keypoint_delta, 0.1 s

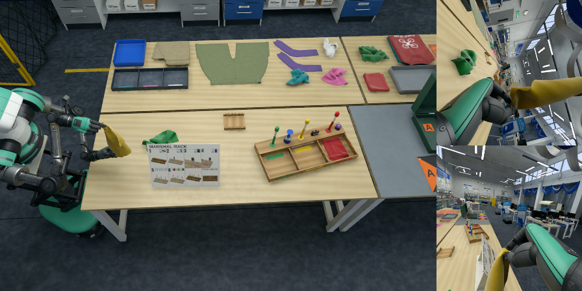R -572 1221 887, 65 71 26, 72 -46 -52, 0, tips 13 39 125, 17 50 125, 6 45 63, -10 43 56, -22 42 50. L -605 1528 910, 70 -44 -56, -67 -13 -73, 0, tips 16 -39 123, 17 -52 124, 7 -45 63, -10 -43 56, -22 -42 51. Base. Camera 1725, 0 84 53, 100 0 0

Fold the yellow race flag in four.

R499503483495501506495502507t507539479i508463476m500500501r500500500l501499501 L512488523471506470481503472t504466482i506531481m500500500r500500500l501501501 B500500500
